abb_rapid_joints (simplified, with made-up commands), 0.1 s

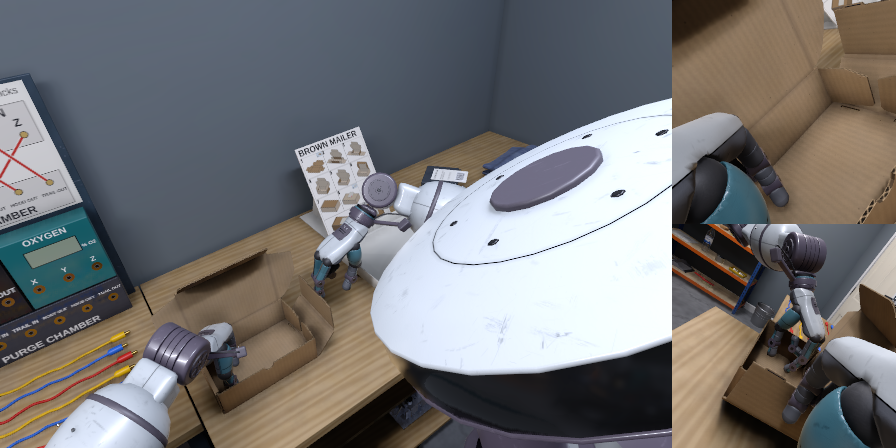R joints 70 48 -40 101 102 -75 -51, 668 -167 100, 0 21 -98, 4 98 21, 31, tips 21 22 153, 22 93 155, 9 54 93. L joints 73 50 -60 117 47 -64 38, 669 111 23, -3 -9 -100, -91 42 -1, 19, tips 21 -30 153, 22 -85 155, 9 -54 93. Torso joints 454. Base. Camera 16 202 808, 70 -42 -57, -56 -82 -9
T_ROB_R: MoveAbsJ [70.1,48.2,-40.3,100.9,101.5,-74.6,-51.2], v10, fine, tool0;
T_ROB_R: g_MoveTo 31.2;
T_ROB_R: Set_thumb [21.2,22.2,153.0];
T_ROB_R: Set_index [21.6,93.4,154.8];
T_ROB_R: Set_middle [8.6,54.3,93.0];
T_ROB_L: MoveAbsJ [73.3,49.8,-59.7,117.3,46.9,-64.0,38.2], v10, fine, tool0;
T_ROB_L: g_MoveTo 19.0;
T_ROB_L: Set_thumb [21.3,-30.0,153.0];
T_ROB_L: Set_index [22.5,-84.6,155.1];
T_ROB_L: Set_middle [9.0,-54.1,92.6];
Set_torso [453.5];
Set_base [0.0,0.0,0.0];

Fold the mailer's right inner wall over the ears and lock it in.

T_ROB_R: MoveAbsJ [70.5,46.3,-41.0,101.6,100.2,-73.8,-49.3], v200, fine, tool0;
T_ROB_R: g_MoveTo 30.8;
T_ROB_R: Set_thumb [21.8,22.7,152.7];
T_ROB_R: Set_index [21.4,93.7,154.8];
T_ROB_R: Set_middle [8.6,53.9,92.4];
T_ROB_L: MoveAbsJ [72.0,49.3,-60.6,115.8,45.7,-62.5,37.8], v150, fine, tool0;
T_ROB_L: g_MoveTo 4.4;
T_ROB_L: Set_thumb [23.4,-37.6,152.1];
T_ROB_L: Set_index [22.0,-84.1,155.2];
T_ROB_L: Set_middle [8.9,-54.1,92.6];
Set_torso [452.2];
